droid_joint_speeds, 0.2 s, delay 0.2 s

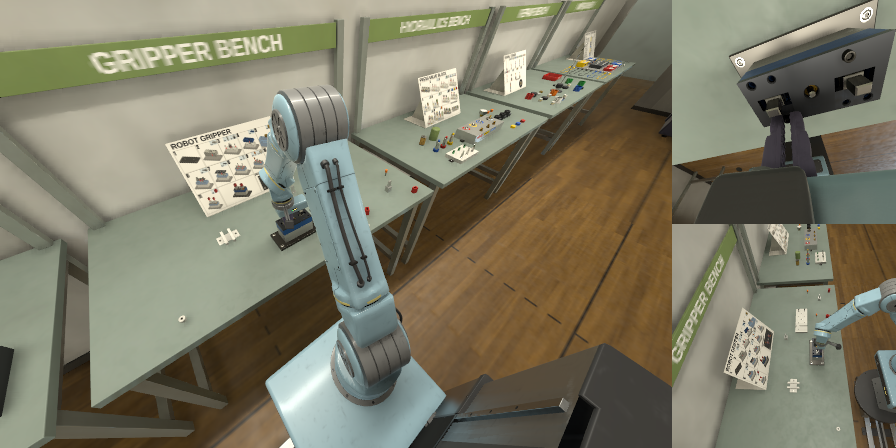R joints 12 31 6 111 -16 45 -9, 528 -68 96, 0 0 -100, -11 -99 0, 7. Torso joints 457. Base. Camera 2 135 665, 54 -42 -73, -62 -78 0

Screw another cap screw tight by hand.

[0.20, 0.01, 0.26, -0.02, -0.20, 0.04, -0.69, 0.70, 0.000, 0.000, 0.000, 0.00]
